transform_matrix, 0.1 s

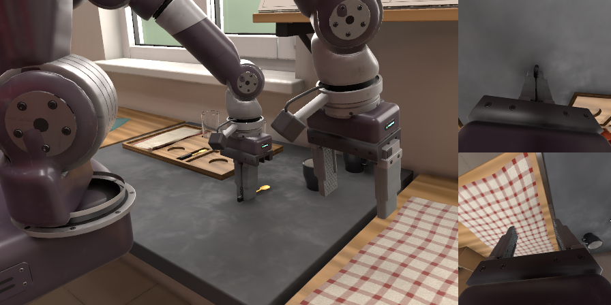R 337 -379 933, 21 -2 -98, 9 100 0, 75. L 431 -102 815, 0 0 -100, 2 100 0, 7. Base. Camera -95 -594 1161, 66 67 -34, 70 -71 -4
right matrix: -0.974 0.094 0.207 0.337 0.092 0.996 -0.021 -0.379 -0.208 -0.002 -0.978 0.933; gripper: 0.075
left matrix: -1.000 0.017 -0.004 0.431 0.017 1.000 0.004 -0.102 0.004 0.004 -1.000 0.815; gripper: 0.007
base: 0.000 0.000 0.000

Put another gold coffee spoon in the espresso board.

right matrix: -0.974 0.094 0.207 0.337 0.092 0.996 -0.022 -0.379 -0.209 -0.003 -0.978 0.933
left matrix: -1.000 0.017 -0.004 0.431 0.017 1.000 0.004 -0.102 0.004 0.003 -1.000 0.819
